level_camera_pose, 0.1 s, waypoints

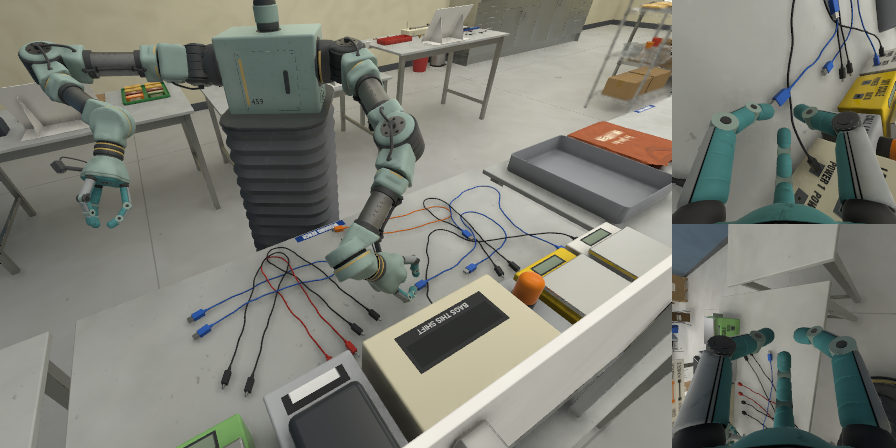R -562 447 585, -6 67 -74, 5 74 67, 27, tips 0 -21 146, 19 11 147, -18 11 147. L 151 613 525, 61 71 36, 60 -71 36, 27, tips 0 21 146, 19 -11 147, -19 -11 147. Base. Camera 670, -3 63 77, 100 4 0
R360612396494567426505574567027t500500500i500500500m500500500 L538653381561571536560429536027t500500500i500500500m500500500 B500500500

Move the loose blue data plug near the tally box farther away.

L547661387561571536560429537027
